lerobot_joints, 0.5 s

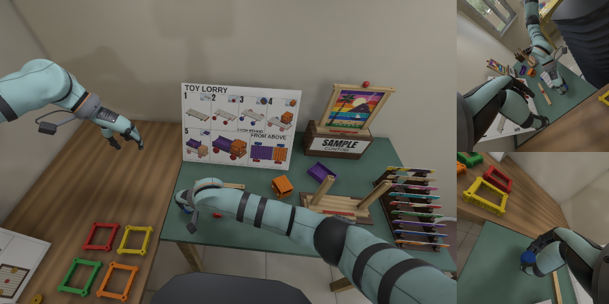R joints 45 1 -69 74 44 -59 35, 364 171 44, 0 1 -100, 50 87 0, 23, tips 13 21 104, 18 56 106, 4 57 105. L joints 50 82 -51 100 143 -77 -43, 419 303 272, 0 0 -100, -8 100 0, 30, tips 12 -9 105, 12 -68 105, 6 -36 62. Torso joints 359. Base. Head 6 49. Camera 85 10 685, 63 6 -77, 10 -100 0
{"right_j1.pos": 44.7, "right_j2.pos": 1.0, "right_j3.pos": -68.6, "right_j4.pos": 73.6, "right_j5.pos": 44.0, "right_j6.pos": -58.9, "right_j7.pos": 35.2, "right_grip.pos": 29, "right_thumb_x.pos": 12.6, "right_thumb_y.pos": 20.7, "right_thumb_z.pos": 104.5, "right_index_x.pos": 17.7, "right_index_y.pos": 56.0, "right_index_z.pos": 105.5, "right_middle_x.pos": 3.8, "right_middle_y.pos": 56.9, "right_middle_z.pos": 105.2, "left_j1.pos": 49.7, "left_j2.pos": 81.7, "left_j3.pos": -51.2, "left_j4.pos": 100.1, "left_j5.pos": 143.5, "left_j6.pos": -77.2, "left_j7.pos": -43.2, "left_grip.pos": 37, "left_thumb_x.pos": 12.1, "left_thumb_y.pos": -9.5, "left_thumb_z.pos": 104.7, "left_index_x.pos": 12.4, "left_index_y.pos": -68.2, "left_index_z.pos": 105.2, "left_middle_x.pos": 5.7, "left_middle_y.pos": -36.3, "left_middle_z.pos": 62.2, "t1.pos": 358.8, "forward.pos": 0.0, "left.pos": 0.0, "turn_left.pos": 0.0, "pan.pos": 5.7, "tilt.pos": 48.6}

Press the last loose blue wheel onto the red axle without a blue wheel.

{"right_j1.pos": 45.4, "right_j2.pos": 1.9, "right_j3.pos": -67.5, "right_j4.pos": 77.0, "right_j5.pos": 45.6, "right_j6.pos": -62.7, "right_j7.pos": 36.7, "right_grip.pos": 10, "right_thumb_x.pos": 13.8, "right_thumb_y.pos": 34.7, "right_thumb_z.pos": 101.0, "right_index_x.pos": 17.8, "right_index_y.pos": 47.1, "right_index_z.pos": 102.3, "right_middle_x.pos": 3.7, "right_middle_y.pos": 52.3, "right_middle_z.pos": 103.8, "left_j1.pos": 49.8, "left_j2.pos": 81.7, "left_j3.pos": -51.2, "left_j4.pos": 100.2, "left_j5.pos": 143.3, "left_j6.pos": -77.2, "left_j7.pos": -43.1, "left_grip.pos": 38, "left_thumb_x.pos": 12.1, "left_thumb_y.pos": -9.4, "left_thumb_z.pos": 104.7, "left_index_x.pos": 12.4, "left_index_y.pos": -68.4, "left_index_z.pos": 105.3, "left_middle_x.pos": 5.7, "left_middle_y.pos": -36.4, "left_middle_z.pos": 62.3, "t1.pos": 358.8, "forward.pos": 0.0, "left.pos": -1.7, "turn_left.pos": 0.0, "pan.pos": 5.8, "tilt.pos": 48.7}
